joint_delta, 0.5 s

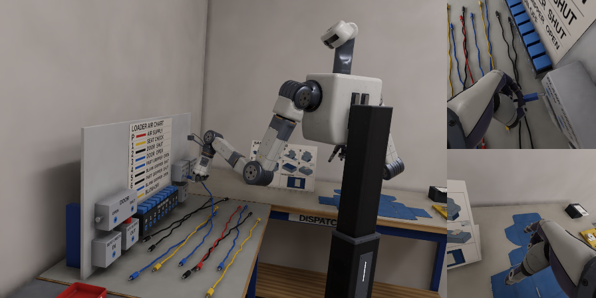R joints -16 23 18 130 -5 -93 83, 391 -460 228, 36 4 -93, 10 -99 0, 72, tips 15 -12 123, 15 105 124, 6 43 74, -10 40 66, -22 39 60. L joints 11 13 7 99 -8 -107 135, 496 406 146, 52 -4 -85, 66 -61 44, 0, tips 19 -42 105, 19 -51 106, 6 -45 62, -10 -43 56, -22 -42 51. Torso joints 937. Base. Camera -927 1199 574, 82 -55 -16, -54 -84 7

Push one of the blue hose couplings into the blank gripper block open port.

R500500500500500500500499t500500500i500500501m500500500r500500500l500500500 L510504503483502507496501t503479484i505520485r500500500l500500500 B500500500
